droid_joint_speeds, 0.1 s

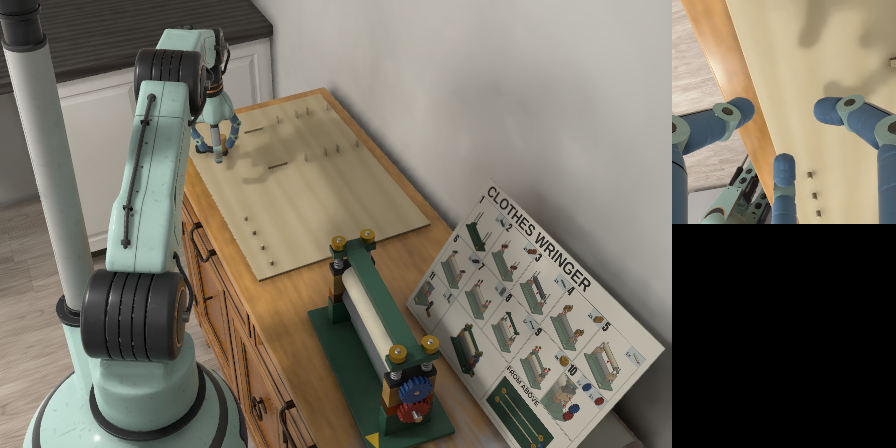R joints -64 60 54 -4 64 109, 291 609 103, 0 1 -100, 73 -69 0, 49, tips 0 -32 147, 28 16 146, -28 17 147. Torso joints 322. Base. Camera -50 -687 1061, 33 67 -67, 90 -44 1

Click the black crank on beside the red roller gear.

[0.00, -0.07, 0.12, 0.00, -0.06, 0.00, 0.66, 0.000, 0.000, 0.000, 0.000, 0.000, 0.000, 0.000, 0.000, 0.000, 0.000, 0.005, 0.138, 0.00]
